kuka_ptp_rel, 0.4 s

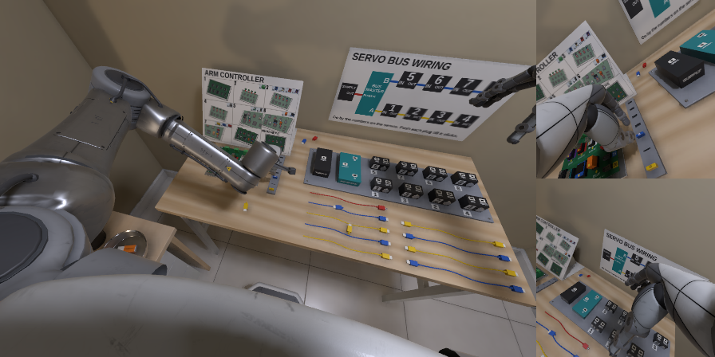R joints 54 94 -43 98 -71 57 -166, 584 -367 389, -5 29 -95, 99 17 0, 104, tips 9 -10 133, 25 112 135, 6 113 135, -11 113 131. L joints 72 48 -107 122 17 -75 118, 574 108 70, 7 0 -100, -100 -4 -7, 3, tips 16 -36 134, 17 -65 135, 7 -47 80, -11 -44 71. Torso joints 765. Base. Head 14 54. Camera 126 16 653, 56 15 -82, 25 -97 0

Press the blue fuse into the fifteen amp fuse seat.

L: PTP_REL {A1 -2.98, A2 -2.77, A3 -0.33, A4 -4.12, A5 -1.97, A6 0.28, A7 0.36}
L: GRIP(3.7)
